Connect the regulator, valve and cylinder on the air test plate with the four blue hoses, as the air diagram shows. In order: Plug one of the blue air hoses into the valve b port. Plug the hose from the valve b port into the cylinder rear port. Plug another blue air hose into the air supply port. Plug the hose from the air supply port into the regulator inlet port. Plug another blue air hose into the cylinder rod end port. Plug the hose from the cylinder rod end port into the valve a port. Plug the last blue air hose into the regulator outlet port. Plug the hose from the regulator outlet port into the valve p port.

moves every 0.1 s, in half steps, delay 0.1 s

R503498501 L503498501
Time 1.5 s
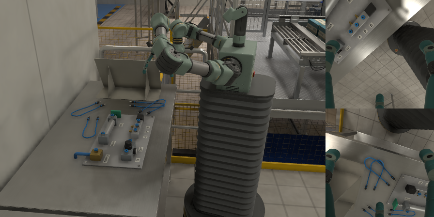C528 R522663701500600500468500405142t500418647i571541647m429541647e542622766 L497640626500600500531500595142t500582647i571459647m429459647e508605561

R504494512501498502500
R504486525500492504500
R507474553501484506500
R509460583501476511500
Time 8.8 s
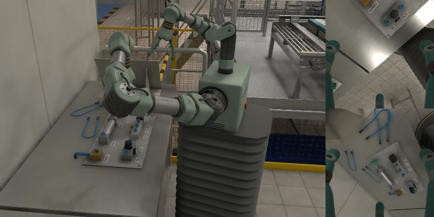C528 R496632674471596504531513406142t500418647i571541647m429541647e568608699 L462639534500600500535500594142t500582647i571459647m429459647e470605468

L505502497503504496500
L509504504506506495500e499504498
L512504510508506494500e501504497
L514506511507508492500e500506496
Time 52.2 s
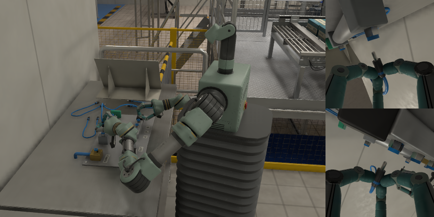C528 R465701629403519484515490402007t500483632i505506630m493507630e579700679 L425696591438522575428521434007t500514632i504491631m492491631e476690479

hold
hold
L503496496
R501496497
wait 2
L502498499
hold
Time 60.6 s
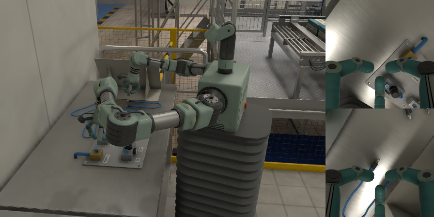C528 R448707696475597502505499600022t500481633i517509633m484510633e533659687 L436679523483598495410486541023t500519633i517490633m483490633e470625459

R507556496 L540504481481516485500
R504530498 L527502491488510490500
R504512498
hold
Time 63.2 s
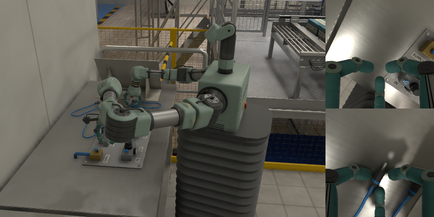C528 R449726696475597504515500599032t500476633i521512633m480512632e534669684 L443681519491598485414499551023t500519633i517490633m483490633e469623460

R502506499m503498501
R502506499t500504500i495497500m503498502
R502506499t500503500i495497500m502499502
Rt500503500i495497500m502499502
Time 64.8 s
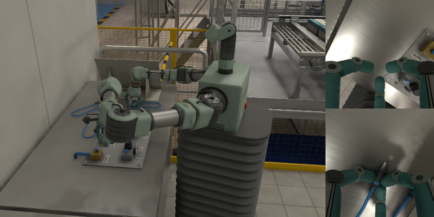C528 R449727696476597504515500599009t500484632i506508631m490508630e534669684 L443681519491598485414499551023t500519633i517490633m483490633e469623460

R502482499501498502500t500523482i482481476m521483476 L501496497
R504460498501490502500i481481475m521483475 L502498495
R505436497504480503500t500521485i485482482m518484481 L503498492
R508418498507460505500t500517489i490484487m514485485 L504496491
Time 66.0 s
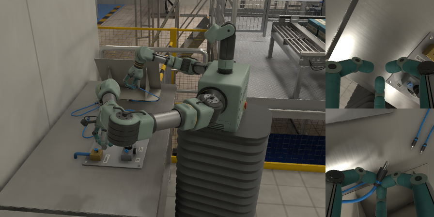C528 R451693695465594498431476568007t500486631i504508631m492508630e540657692 L443681514491598485414499551023t500519633i517490633m483490633e472624456

R509406495532406513500 L498496474
R509406495532408515500 L497496472
R510406497533408516500 L498496470
R512406496534408518500e490478498 L500498469
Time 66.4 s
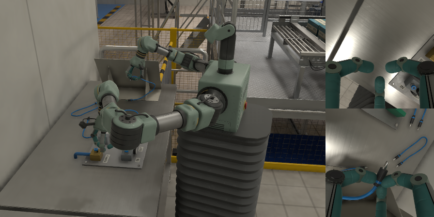C528 R452677694460591494409461514007t500486631i504508631m492508630e541651694 L442680510491598485414499551023t500519633i517490633m483490633e474625453

R512408496537410519500 L499498467
R511408494540410520500 L498498465
R509406495541412522500 L498496465
R509406495542412524500 L498496465
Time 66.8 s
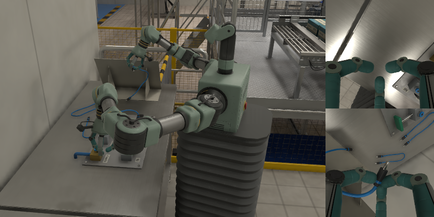C528 R454660694454588489423454455007t500486631i504508631m492508630e540647694 L441681504491599485414499551023t500519633i517490633m483490633e477627449

R510406497543414523500 L498496465
R512408496544414524500 L498498465
R512408496546416523500 L498498465
R515412490547416525500e477472487 L498498465
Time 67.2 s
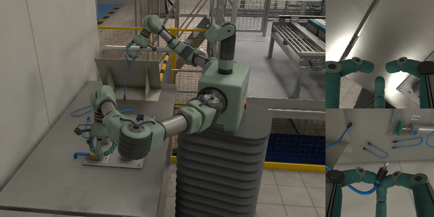C528 R455644693448584486466464413007t500486631i504508631m492508630e538640693 L440680498491598485414499551023t500519633i517490633m483490633e481628445

R521418480547420525500i477481471m524483473e481474490 L498496465
R538434460536436522500e500488500 L498496465
R556450439523454515500 L498496465
R576472413512470505500t500523483i478481473m523484475 L498498465
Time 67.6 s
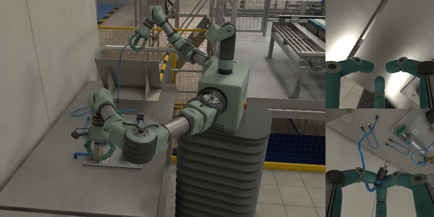C528 R458629689444581482516489402007t500486632i504508631m492508631e537635693 L439680491491599485414500551023t500519633i517490633m483490633e485629442

R590486395504480500500t500520486i481483478m519485480 L500496466
R599496383501484497500t500522484i480482475m521484477 L499496467
R599498379499486498500t500524481i478481471m523483473 L498498465
R593500375499484498500t500525480i477481469m524483471e532492513 L498498465
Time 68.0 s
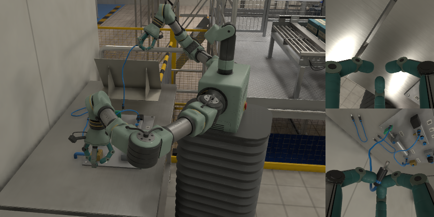C528 R470626675444580479530496405007t500486632i504508631m492508631e546634697 L439680486491598485414499551023t500519633i517490633m483490633e488631439

R582500372496484497500e511486503 L498498465
R560500368498484496500m524483472e480482492 L498496465
R535500363498486496500e450474478 L496498466
R505500353498486496500e416470460 L498498465
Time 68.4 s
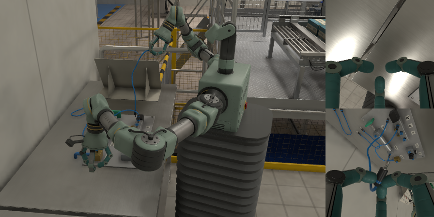C528 R487626650447581473540496409007t500486632i504509631m492508631e550631699 L438680479491598485414500551023t500519633i517490633m483490633e491632436

R484498348497486499500e396468443 L496498466
R474498347497484499500t500523482i478481472m523483474e387470430 L499498467
R473496347497484499500t500520486i481483478m520485480e384470416 L500496469
R473496347500486500500t500521485i481483477m520485479e387472408 L500496470
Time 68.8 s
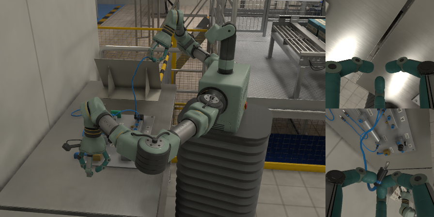C528 R485626623451581469548495412007t500486632i504509631m492508631e534625690 L437680473491598485414500551023t500519633i517490633m483490633e494633434

R471496348498486501500t500523482i479481473m522483475e390478397 L500496473
R471496348498486501500t500520485i482483478m519485480e397484389 L499496476
R470498351498486501500t500521484i481482476m520485478e405490383 L501496479499500498500
R472498350499486503500t500523482i479481473m522483475e414492373 L501496481
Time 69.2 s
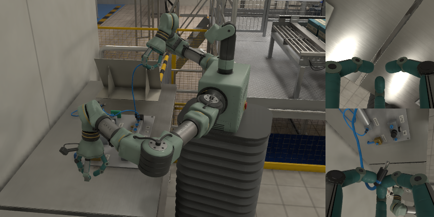C528 R480626595454581464556495417007t500486632i504509631m492508631e514619672 L436680467491599485414500551023t500519633i517490633m483490633e497633433

R472496350499486503500t500525480i477480469m524482471e424496371 L500496482
R472498350498484501500e433504366 L501496484
R472496350496484502500e442510363 L502496486
R472496350497486504500e451514359 L502494487
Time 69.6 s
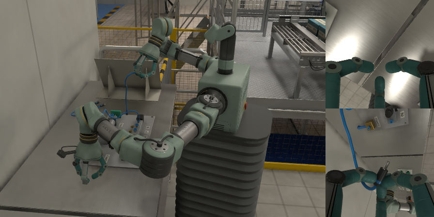C528 R474626571457581461562495422007t500486632i504508631m492508631e500617649 L436680464492599485414500551023t500519633i517490633m483490633e498634432

R473496352497486504500e462516357 L503496489
R474498363499488503500e473520365 L502496490
R477498377499488503500e486510386 L503496492
R482498405497492504500e495498417
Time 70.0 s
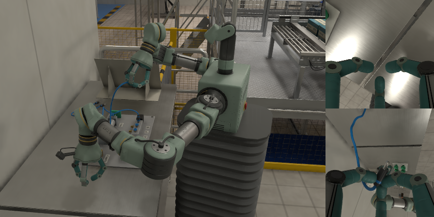C528 R469626544460581456569495428007t500486632i504509631m492508631e493618624 L435680461492599485414500551023t500519633i517490633m483490633e499634432

R487496437497494504500e501488450 L502494499
R496496471e501492477
R500494491498498501500e501496488
Rt500522483i479482474m521484476e500502496 L504496503
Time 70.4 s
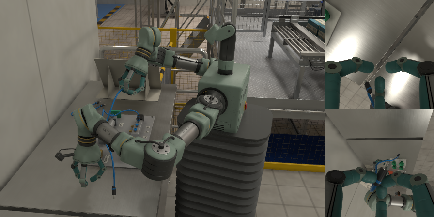C528 R465626526462580454573495431007t500486632i504509631m492508631e493616613 L435680460492599485414500551023t500519633i517490633m483490633e499634432

Rt500519487i483484480m518486482
R504498503
hold
hold
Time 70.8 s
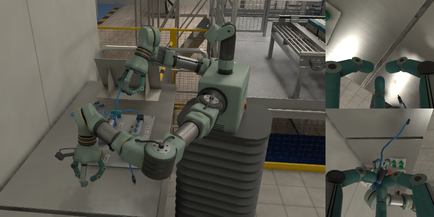C528 R465626526462580454573495432007t500486633i504509631m493508631e493616613 L435680460492599485414501551023t500519633i517490633m483490633e499634432

R505498504
R505498506 L505494504
hold
hold
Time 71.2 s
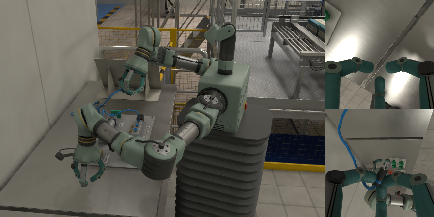C528 R465626526462580454573495432007t500486633i504508631m493508631e493616613 L435680460492599485414500551023t500519633i517490633m483490633e499634432

hold
hold
hold
hold
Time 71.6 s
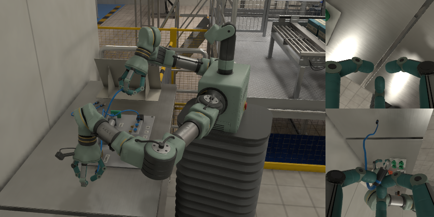C528 R465626527462580454573495432007t500486633i504508631m493508631e493616613 L435680461492599485414500551023t500519633i517490633m483490633e499634432

hold
hold
hold
hold
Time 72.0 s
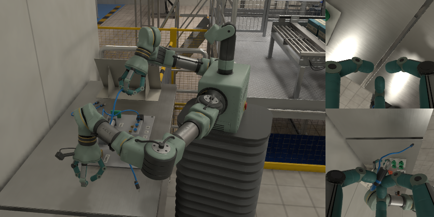C528 R465626527462580454573495432007t500486633i504508631m493508631e493616613 L435680460492599485414500551023t500519633i517490633m483490633e499634432

hold
R503508501500498500500e499504503
R503524501502494499500e498508510
R501548502504488500500e494530510
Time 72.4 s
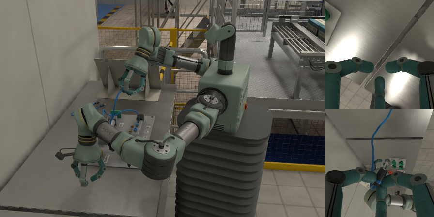C528 R465627527462580454573495432007t500486633i504508631m493508631e493616614 L435680460492599485414500551023t500519633i517490633m483490633e499634432

R499570503504484500500
R498590505506480499500
R501602511506480499500
R511600526509482495500
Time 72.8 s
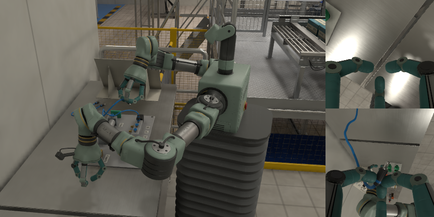C528 R464638527467582453579496438007t500486633i504508631m492508631e491624616 L435680461492599485414500551023t500519633i517490633m483490633e499634432

R523596540512486494500e497572529
R536586560516492492500
R545580574518496491500
R550574582520500490500t500520485i482483478m519485480
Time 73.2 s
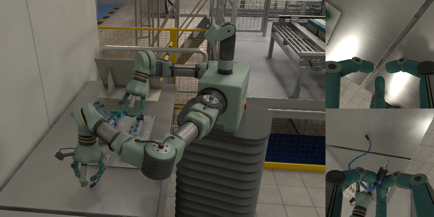C528 R466654531473585455584498445007t500486633i504508631m493508631e490637621 L435680460492599485414501551023t500519633i517490633m483490633e499634432

R551574586520500487500t500522483i480482475m521484477
R553574585520500487500t500524480i478481471m523483473e513520561
R553574585520500487500t500525479i477480469m524482471e515526560
R551572581519500488500e517530554
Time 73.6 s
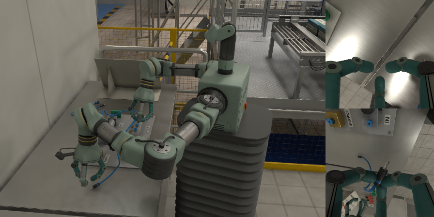C528 R476671548480592466584498446007t500486633i504508631m492508631e493640634 L435680461492599485414500551023t500519633i517490633m483490633e499634432

R550568578519500488500
R546566575517500489500
R544562572518500491500
R540556565516500492500t500522483i479482475m521484477
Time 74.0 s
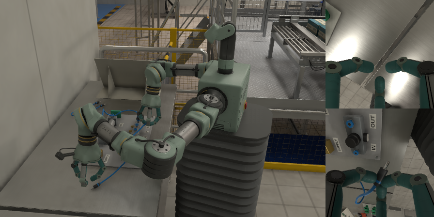C528 R484682561486596475584499446007t500486633i504508631m492508631e496644644 L435680461492599485414500551023t500519633i517490633m483490633e499633432

R536548556514500493500t500519486i483484480m518486482
R528536542510500493500
R520524530508500494500e508516516
hold
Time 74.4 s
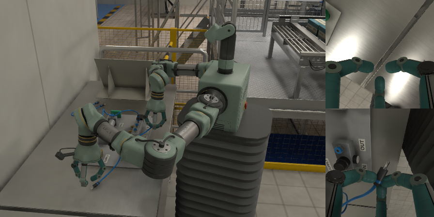C528 R490693572490598484584499445007t500486633i504508632m492508631e499647651 L435680461492599485414501551023t500519633i517490633m483490633e499634432

R506504508
hold
hold
R503496501
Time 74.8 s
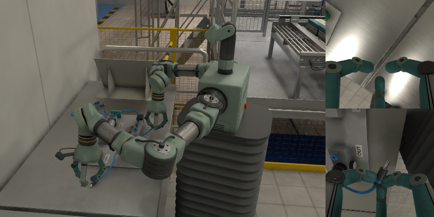C528 R492695575493599487584499445007t500486633i504508632m492508631e500648652 L435680460492599485414500551023t500519633i517490633m483490633e499634432

hold
hold
R502498499
hold
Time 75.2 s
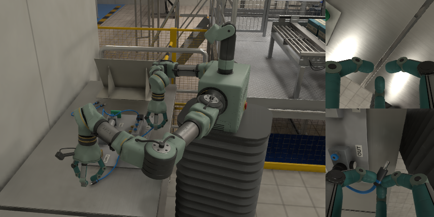C528 R492695575493599487584499445007t500486633i504508632m492508631e500648652 L435680461492599485414500551023t500519633i517490633m483490633e499634432

R502498499
hold
R503496501
hold
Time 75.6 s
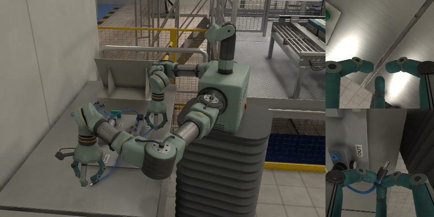C528 R492695575493599487584499445007t500486633i504508632m492508631e499648651 L435680460492599485414500551023t500519633i517490633m483490633e499634432

hold
L502504517t500505500i504498500m496497500
L501512536499504503500
L495528568497508504500m496498500
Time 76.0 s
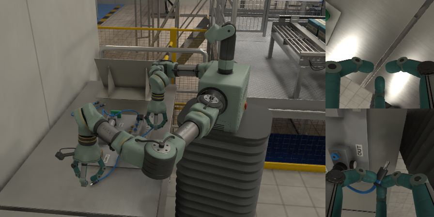C528 R492695575493599487584499445007t500486633i504508632m492508631e499648651 L435680461492599485414500551024t500520633i517490633m483490633e499634432

L492542597497512504500
L489554623497516504500
L488562637497518504500e416498564
L488564642496518505500
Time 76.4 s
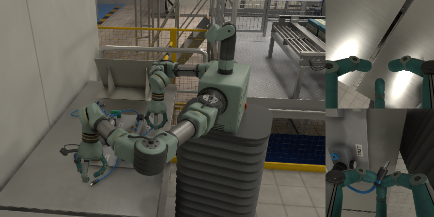C528 R492695575493599487584499445007t500486633i504508632m492508631e499648652 L433688476489598484418500557032t500524633i521488633m479488633e491634437

L488566642496516505500
L490570632497516504500
L492572615497514504500
L494574584499510503500
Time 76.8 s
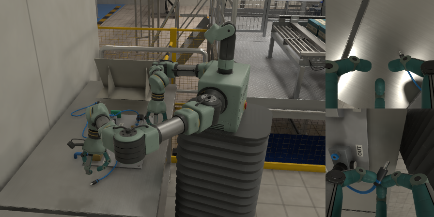C528 R492695575493599487584499445007t500486633i504508632m492508631e499648651 L430700501485597482424500565032t500524633i521488633m479488633e475635451

L497572556499506503500
L500560527501504502500
L503542510
L504522503
